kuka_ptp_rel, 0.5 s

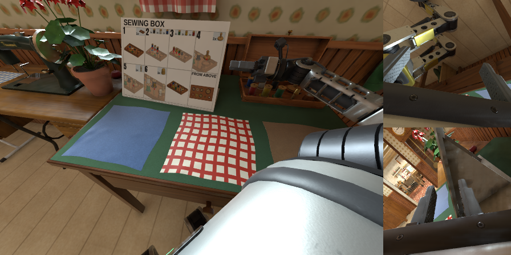R joints 127 116 -121 103 -21 49 -51, 404 -435 934, 78 63 -1, 54 -68 -50, 35. L joints 69 119 -51 134 133 -94 -81, 191 334 893, -8 -36 -93, 97 -23 0, 110. Torso joints 231. Base. Head -35 46. Camera 106 -46 1105, 57 -40 -72, -57 -82 0

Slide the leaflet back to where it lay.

R: PTP_REL {A1 0.43, A2 -1.03, A3 -1.03, A4 0.30, A5 0.46, A6 -1.43, A7 -0.32}
R: GRIP(31.4)
